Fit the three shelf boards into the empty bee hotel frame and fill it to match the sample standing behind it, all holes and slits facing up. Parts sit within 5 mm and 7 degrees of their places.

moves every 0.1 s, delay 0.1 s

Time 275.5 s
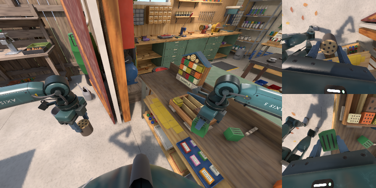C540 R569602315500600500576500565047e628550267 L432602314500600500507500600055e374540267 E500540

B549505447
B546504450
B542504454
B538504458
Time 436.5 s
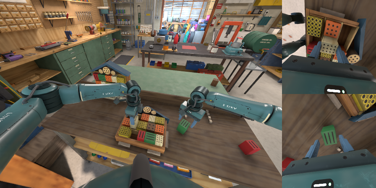C540 R566627335500600500430500571064e617558281 L489622335499600493525507597047e424553307 E500540

L501503502
L500504501
L500505500501500500500
L500506500
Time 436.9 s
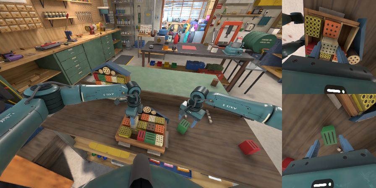C540 R566627335500600500430500571064e617558281 L489624336499600493525507597047e425554307 E500540

L500506500502500499500
L500506500
L500506500
L500506500501500500500
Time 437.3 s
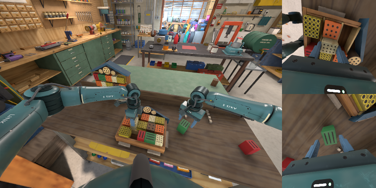C540 R567627335500600500430500571064e617558281 L489626336500600495525505597047e424555307 E500540

L500506500
L500506501
L500506500
L500505500502500499500
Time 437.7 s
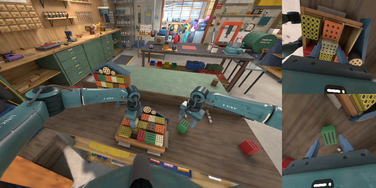C540 R567627335500600500430500571064e617558281 L489629335499600495525505597047e425556307 E500540

L500505500503500499500
L500506500
L500506500502500500500
L500506500
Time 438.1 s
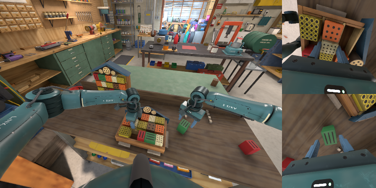C540 R566627335500600500430500571064e617558281 L489631335500600499525501597047e424557306 E500540

L500505500501500499500
hold
L500501500
hold
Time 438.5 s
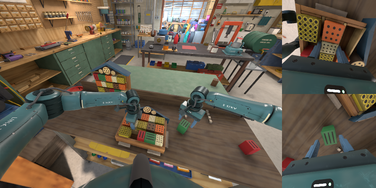C540 R566627335500600500430500571064e617558281 L489632335501600500525500597047e423558306 E500540

hold
R500512501500501500500 L500501500
R500523502 L500502500
R500523502500501500500 L500503500
R500515501
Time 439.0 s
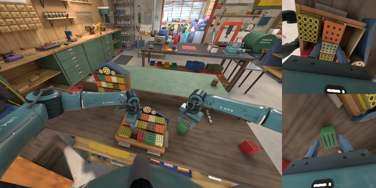C540 R566634335500600500431500572064e616561282 L489633335501600499525500597047e424558306 E500540

R500507500 L500502500501500500500
R500503500
hold
R500500500500500500460 L500503500500500500514
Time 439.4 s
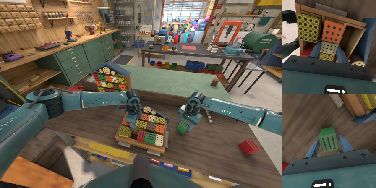C540 R566636335500600500431500572064e615562282 L489633335500600500525500597047e424558306 E500540

R500500500500500500460 L500503501500500500505
R500500501500500500460
R500499500500500500460
R500499500500500500490
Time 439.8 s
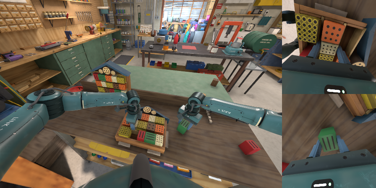C540 R566636335500600500431500572047e615562282 L489633335500600500525500597052e424558306 E500540

R500500500500500500490
R500500500500500500490
R500500500
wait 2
R500498500 L500498500
R500491500 L500492500
R500482500 L500484500
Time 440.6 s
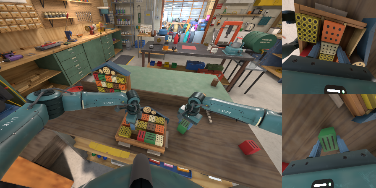C540 R566635335500600500431500572047e616561281 L489633335500600500525500597052e424557306 E500540

R500471500 L499474500
R499461500 L496468498
R499455500 L484468494
R497455500500501500500 L470471489
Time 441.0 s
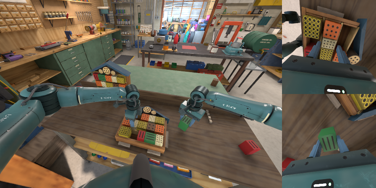C540 R566622335500600500431500572047e618556281 L488622335501600500525500597052e419551306 E500540

R489463502500503500500 L457477485
R480473503499506500500 L451483483
R470484505499511500500 L448487482
R462493507499516500500 L448487482
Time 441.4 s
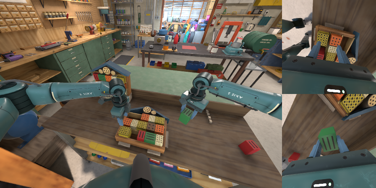C540 R561608336500600499436500576047e614553286 L470612328501600500524499597052e400546297 E500540

R455499509499519500500 L447487482500500501500
R452500509499519500500 L448487482e459489462
R451500509499519500500e463501527 L447487482e461488459
R451500509500519500500 L450487482
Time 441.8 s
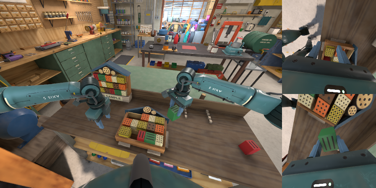C540 R542607339500600498458502591047e600554297 L449606320500600501525499597052e382542280 E500540

R450499509500520500500 L457489485
R450500509499520500500 L467492489
R451500510499519500500 L482496494
R450500509500519500500 L494498498
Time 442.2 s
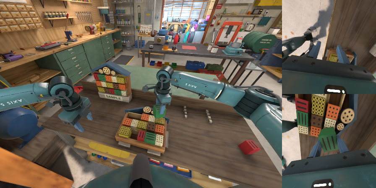C540 R521608343500600496486504599047e582555306 L432603314500600501525499597052e374541267 E500540

R451499509500519500500
R453500509500519500500
R460501507499518500500
R469504505500515500500
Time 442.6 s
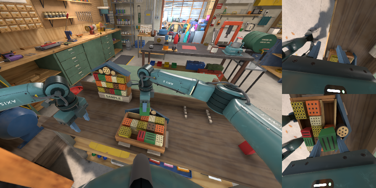C540 R501608347499600495513505599047e563555310 L432602314500600500525500597052e374541267 E500540

R478513504500509501500
R484522503
R492527502
R497526501
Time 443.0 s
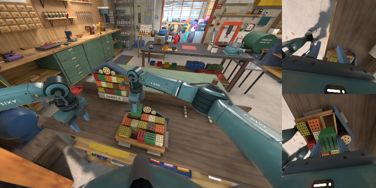C540 R492614348498600495524506597047e555558309 L432602314500600500524500597052e374541267 E500540

R500516500
R501506500
hold
hold
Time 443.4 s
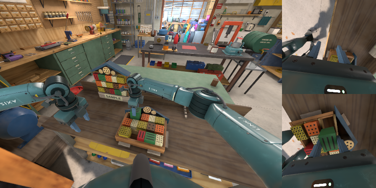C540 R492620348498600495524505597047e554560309 L432602314500600500525500597052e374541267 E500540

R500500500
R501502501499501500500
R502504501
R503504501499501500500
R503504501498501500500
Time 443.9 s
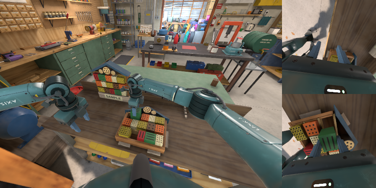C540 R493621349498600494525506597047e554560308 L432602314500600500525500597052e374541267 E500540

R503505501498501500500
R501506500
R500506500
R501504501
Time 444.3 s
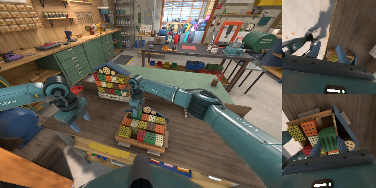C540 R493624349498600492526508596047e554561308 L432602314500600500525500597052e374541267 E500540

R501502502
R501503502
R500505500501500500500
R501506500
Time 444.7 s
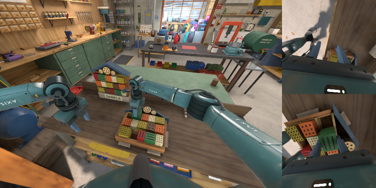C540 R494625350498600492526508596047e553562308 L432602314500600500524500597052e374541267 E500540

R501505500
R501505500501500499500
R501506499
R501506499
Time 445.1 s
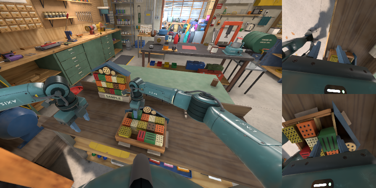C540 R494628349499600494526506596047e554563308 L432602314500600500524500597052e374541267 E500540

R501506500501501500500
R501506500
R501506500
R501506500501500500500
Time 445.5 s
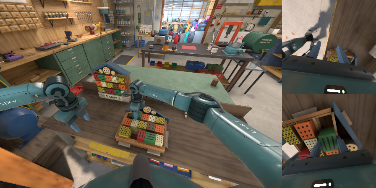C540 R494630349499600494526506596047e554564307 L432602314500600500524500597052e374541267 E500540

R500506500502500499500
R500506499502500499500
R500506499502500499500
R500505499
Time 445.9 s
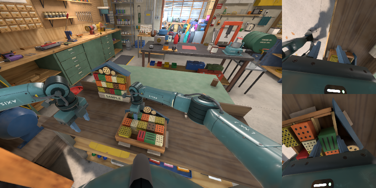C540 R494633349500600497526503596047e554565307 L432602314500600500524500597052e374541267 E500540

R500505499501500500500
R500505500501500500500
hold
hold
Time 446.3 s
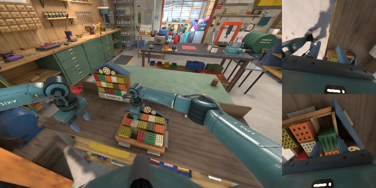C540 R494634349500600499526501596047e554566307 L432602314500600500524500597052e374541268 E500540

R500503500500500500500
hold
R500500500
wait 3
R500501500500500500514
